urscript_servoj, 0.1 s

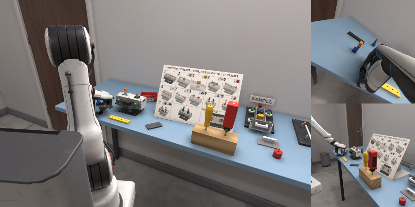R joints -26 6 123 -68 39 84, 591 163 818, 9 2 -100, 93 -37 8, 9, tips 25 43 154, 26 84 157, 9 62 96, -14 58 86, -30 57 78. Torso joints 357. Base. Camera -353 -218 1391, 89 6 -46, 8 -100 2
servoj([-0.4614, 0.1079, 2.1410, -1.1883, 0.6758, 1.4705])
rq_move(238)
set_thumb([0.025, 0.043, 0.154])
set_index([0.026, 0.084, 0.157])
set_middle([0.009, 0.062, 0.096])
set_ring([-0.014, 0.058, 0.086])
set_little([-0.030, 0.057, 0.078])
set_torso([0.357])
set_base([0.000, 0.000, 0.0000])

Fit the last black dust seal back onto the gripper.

servoj([-0.4617, 0.1053, 2.1364, -1.1822, 0.6808, 1.4596])
rq_move(255)
set_thumb([0.025, 0.048, 0.153])
set_index([0.026, 0.080, 0.155])
set_base([0.000, 0.000, 0.0001])
